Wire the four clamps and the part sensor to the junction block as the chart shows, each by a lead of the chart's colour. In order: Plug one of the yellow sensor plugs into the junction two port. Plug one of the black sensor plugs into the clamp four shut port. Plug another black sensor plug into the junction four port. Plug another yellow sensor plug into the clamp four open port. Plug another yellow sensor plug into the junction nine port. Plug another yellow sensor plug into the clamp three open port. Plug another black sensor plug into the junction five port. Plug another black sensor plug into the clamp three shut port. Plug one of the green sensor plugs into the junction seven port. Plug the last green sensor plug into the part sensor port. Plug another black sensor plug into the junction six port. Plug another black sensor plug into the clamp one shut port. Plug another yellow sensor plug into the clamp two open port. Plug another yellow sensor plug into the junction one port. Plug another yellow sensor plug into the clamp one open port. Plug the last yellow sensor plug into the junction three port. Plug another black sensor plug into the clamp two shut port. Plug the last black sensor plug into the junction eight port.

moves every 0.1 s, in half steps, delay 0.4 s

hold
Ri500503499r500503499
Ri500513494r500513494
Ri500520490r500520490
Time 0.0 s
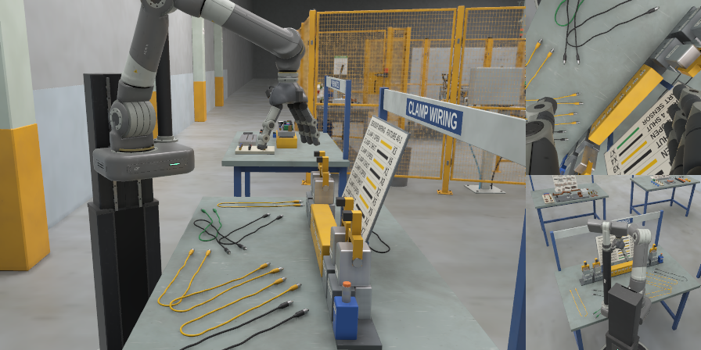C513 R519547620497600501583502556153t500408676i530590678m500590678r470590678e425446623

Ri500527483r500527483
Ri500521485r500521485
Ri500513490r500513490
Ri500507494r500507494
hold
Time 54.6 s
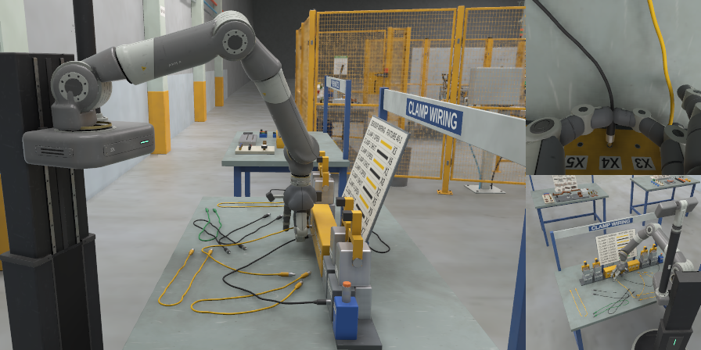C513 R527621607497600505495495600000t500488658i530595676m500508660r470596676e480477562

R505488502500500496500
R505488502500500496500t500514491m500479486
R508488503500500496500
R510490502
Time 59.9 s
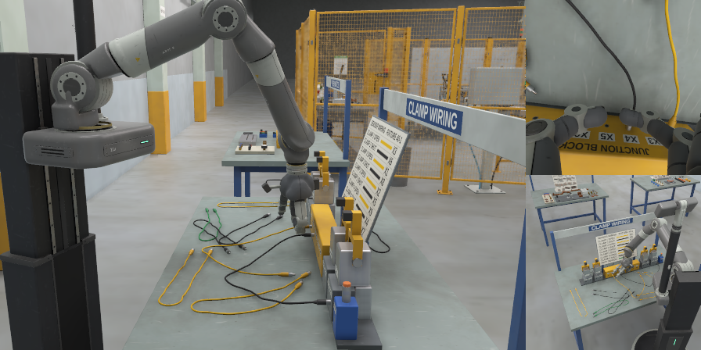C513 R524610591500600504483496598018t500478658i530623659m500519660r470625657e475464548

R495502393496470500500
R496502399496476502500
R496506415496484502500
R497510434498492501500
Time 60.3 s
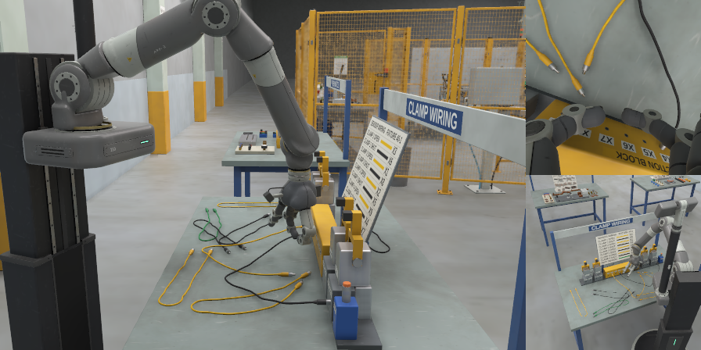C513 R523610567499600500458499591020t500478658i530623659m500521660r470625657e472464533

R498516451
R498518466
R499512483499500498500
hold
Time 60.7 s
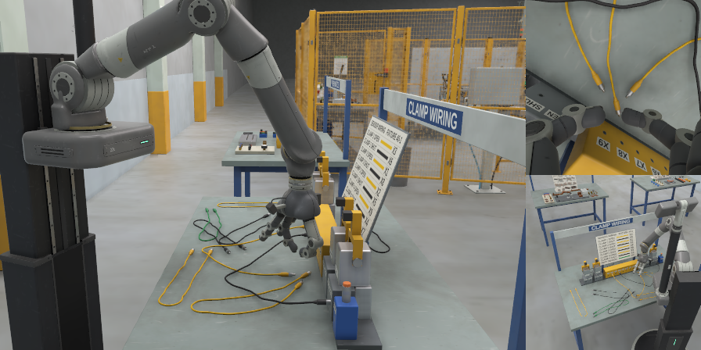C513 R521611547498600498443501582020t500477658i530623659m500521660r470625657e469465521

hold
hold
R495520493
R491542489
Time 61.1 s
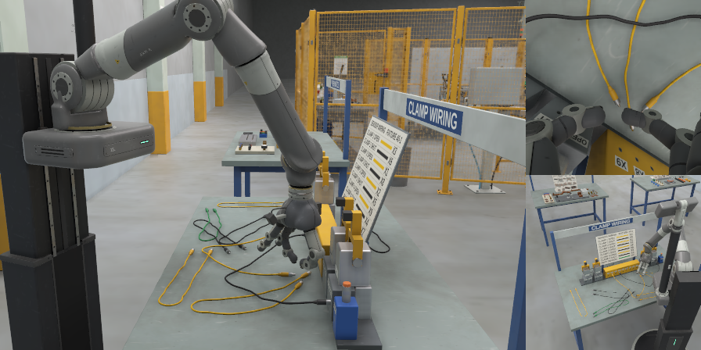C513 R521614540499600498443501582020t500477658i530623659m500521660r470625657e468467519

R491558489
R494560492
R496548495
R497532499
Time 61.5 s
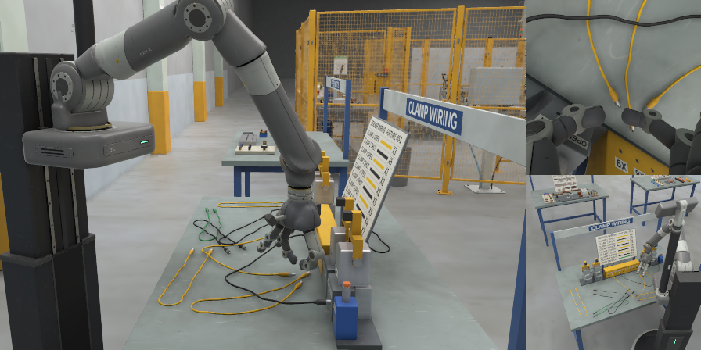C513 R520617540499600497443501582020t500477658i530623659m500521660r470625657e470470519

R497516499
hold
Ri500503497
Rt500506500i500502498m500496501
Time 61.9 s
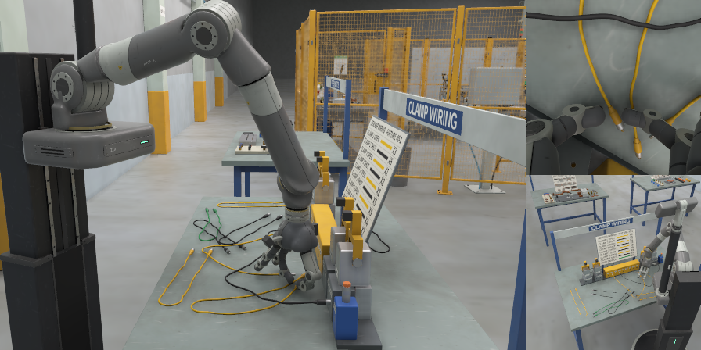C513 R519629538499600498443501582020t500477658i530623659m500521660r470625657e473478519

Rm500495500
Rm500495500
Rt500504500m500495500
Rt500503500m500495500
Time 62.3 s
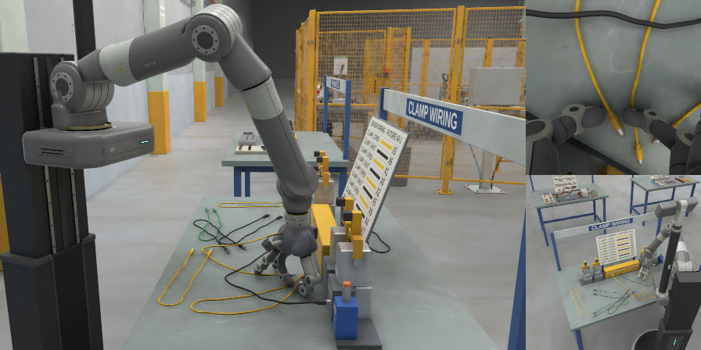C513 R519630538499600498443501582020t500478658i530623659m500520660r470625657e473478518

Rt500503500m500495500
Rt500504500m500500499
Rt500500499m500498499
Rt500501498i500501499m500495498r500497503
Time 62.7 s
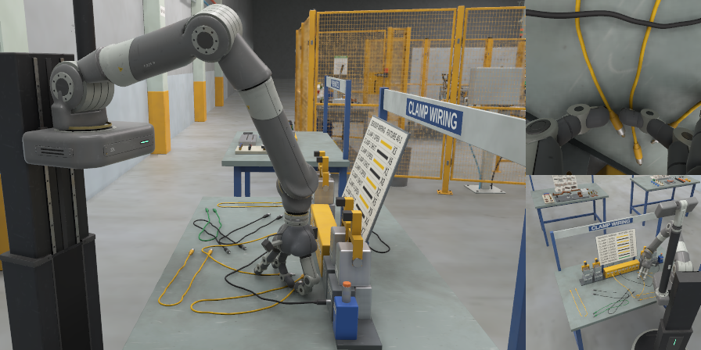C513 R519630538498600498443501582010t500484658i530623659m500517660r470625657e473478518

Rt500501498i500497502m500493498r500495505
Ri500496504m500494498r500493506
Ri500495504r500492506
Rt500502499i500494505m500496498r500494505
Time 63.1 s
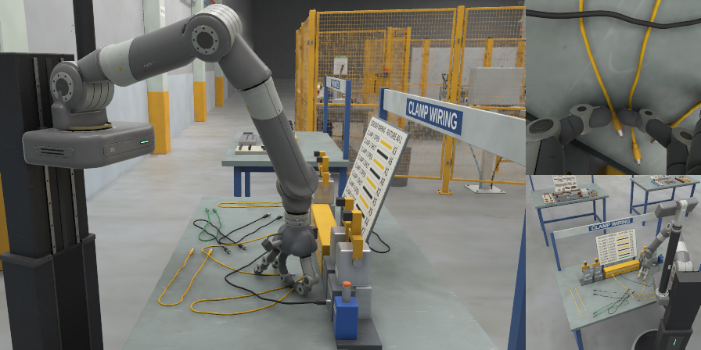C513 R519630538499600498443501582007t500486658i530623659m500516660r470624657e473478518

Rt500503499i500492506m500495498r500492506
Rm500494498
Rt500504498i500492506m500494497
Ri500492506m500495498r500492505
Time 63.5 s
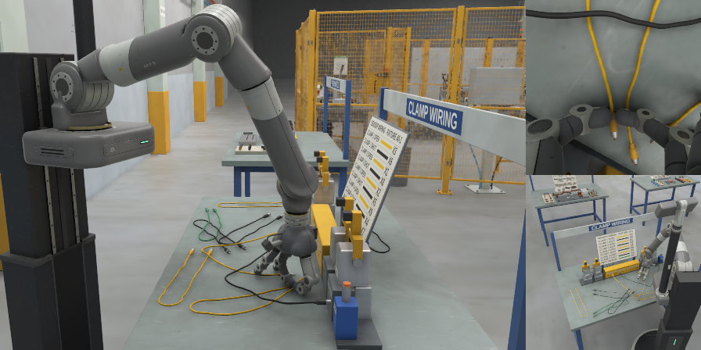C513 R518630539498600498443500582003t500486657i530622660m500512659r470617663e473478518

Rm500494497r500492505
Rt500504499r500492505
Ri500492506r500492505
Rr500492505
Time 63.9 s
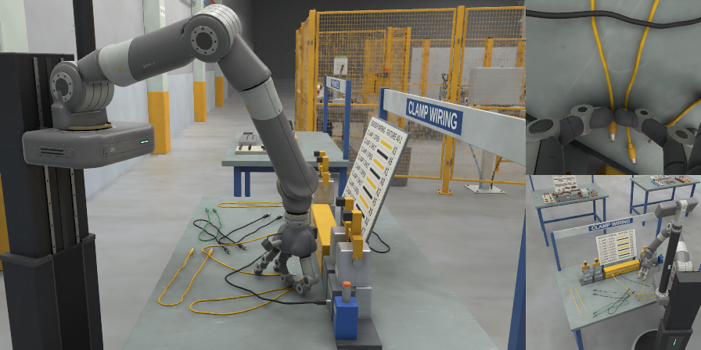C513 R518629539498600499443500582000t500487657i530620661m500510659r470614666e473479517

Rr500492505
hold
R503502497
R502486495495502498500
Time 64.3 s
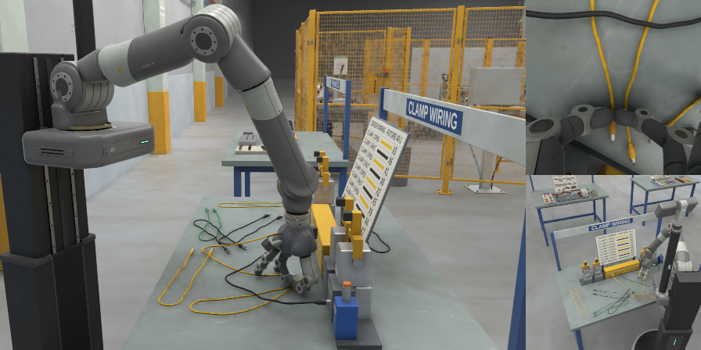C513 R518629539498600499443499582000t500488657i530618662m500510659r470613667e473479517

R500464491495510498500t500504498i500492506r500492505
R499438483494532501500i500492505r500492505
R494422470495552504500i500492505r500492504
R490432446496562506500i500492505m500493497
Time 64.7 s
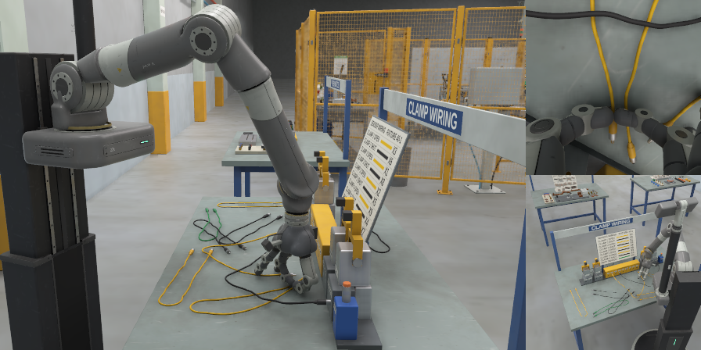C513 R518629539498600499443499582000t500488657i530617663m500510659r470611668e472477517

R485454426499560507500i500492505r500495502
R485478426500542504500i500494503r500496502
R487498436501520502500
R495516439
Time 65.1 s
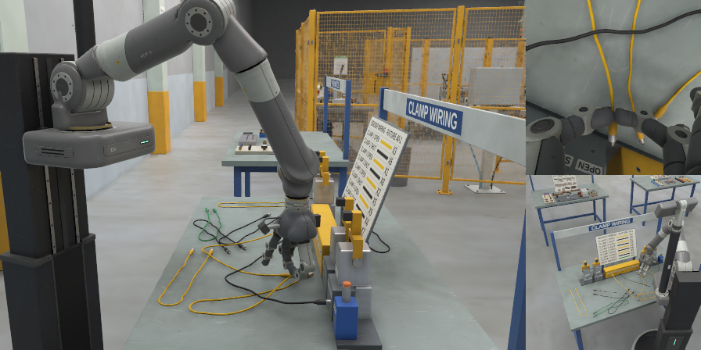C513 R518615533496600497469502595000t500488657i530606671m500510659r470600674e467465517

R508530438t500504498i500497501
R522534456
R532530479498500501500i500497501
R524518496
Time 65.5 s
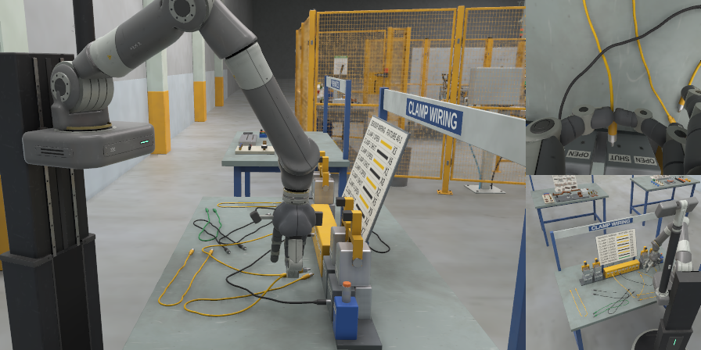C513 R516612518493600498495501600000t500488657i530599675m500510659r470595676e463465510

hold
hold
hold
hold
